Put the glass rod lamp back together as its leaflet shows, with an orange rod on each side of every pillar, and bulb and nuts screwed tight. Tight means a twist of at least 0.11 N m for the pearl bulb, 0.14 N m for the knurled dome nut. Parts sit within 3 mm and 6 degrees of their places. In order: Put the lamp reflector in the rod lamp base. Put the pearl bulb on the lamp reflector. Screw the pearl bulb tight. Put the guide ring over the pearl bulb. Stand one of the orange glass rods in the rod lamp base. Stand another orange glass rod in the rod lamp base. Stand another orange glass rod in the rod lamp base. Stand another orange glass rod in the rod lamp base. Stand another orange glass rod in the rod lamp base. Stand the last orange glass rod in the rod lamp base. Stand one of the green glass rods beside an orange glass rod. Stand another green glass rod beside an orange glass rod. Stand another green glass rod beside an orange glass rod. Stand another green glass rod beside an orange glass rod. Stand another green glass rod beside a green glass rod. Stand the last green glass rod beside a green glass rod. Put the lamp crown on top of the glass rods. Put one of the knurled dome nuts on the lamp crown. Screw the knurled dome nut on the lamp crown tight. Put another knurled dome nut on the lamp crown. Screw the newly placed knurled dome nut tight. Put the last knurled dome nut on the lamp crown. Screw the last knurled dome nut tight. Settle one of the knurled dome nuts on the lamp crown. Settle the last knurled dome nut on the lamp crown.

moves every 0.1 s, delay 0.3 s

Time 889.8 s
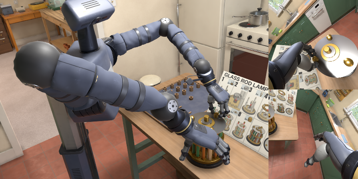C530 R534640384500600500600500496096t515488623i521606624m504606625r487607622l472604602e445549365 L575674479500600500442500581030t515477624i524432625m506432625r490460559l478460553e530595567

Lr500500502
Lr500500502
Lr500500502
Lr500500502
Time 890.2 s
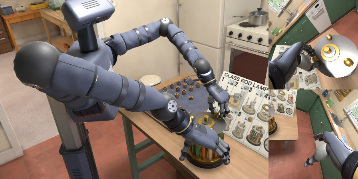C530 R534640384500600500600500496096t515488623i521606624m504606625r487607622l472604602e445549365 L575674479500600500442500581029t515475624i524431625m506431625r490460562l479460558e530595567

L499500501500499500500r500500502
L499500501500496500500
L500500501500493500500
L500500500500490500500
L499500500500487500500
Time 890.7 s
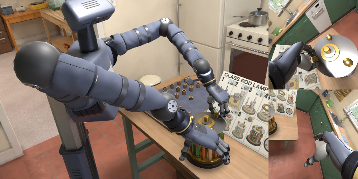C530 R534640384500600500600500496096t515488623i521606624m504606625r487607622l472604602e445549365 L574674479500600500441500581029t515475624i524431625m506431625r490460565l479461559e530595567

L499500500500484500500
L499500500500482500500
L500500500500482500500
L500499500500481500500
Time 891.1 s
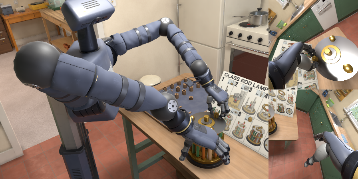C530 R534640384500600500600500496096t515488623i521606624m504606625r487607622l472604602e445549365 L574675480500600500426500567029t515475624i524431625m506431625r490460566l479461559e530595566

L500499500500481500500e503499490
L500500500500481500500
L500500500501481500500
L500500500501481500500
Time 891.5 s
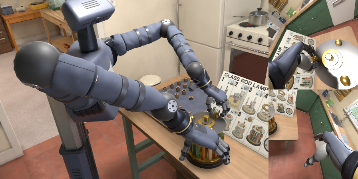C530 R534640384500600500600500496096t515488623i521606624m504606625r487607622l472604602e445549365 L574674480500600499412500547029t515475624i524431625m506431625r490460566l479461559e531596564

L500500500500481500500
L500500500500482500500
L501500500500482500500
L501500500500481500500
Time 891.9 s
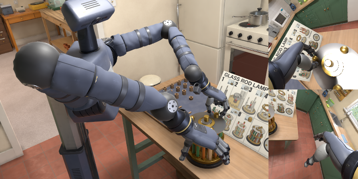C530 R534640384500600500600500496096t515488623i521606624m504606625r487607622l472604602e445549365 L574674480500600500402500519029t515475624i524431625m506431625r490460566l479461559e533596559

L500500500500481500500
L499500500501481500500
L499500500501481500500
L500500500500481500500
